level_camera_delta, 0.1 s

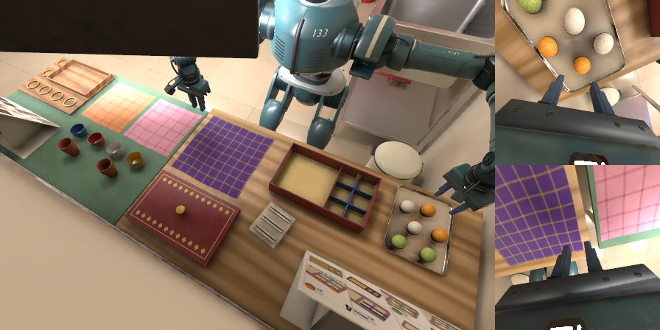R -215 664 683, 0 100 0, -86 0 51, 26. L 547 699 295, 0 100 0, -31 0 95, 50. Base. Camera 785, -4 85 53, 100 5 0

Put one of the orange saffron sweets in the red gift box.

R500500500 L494508500500500500500
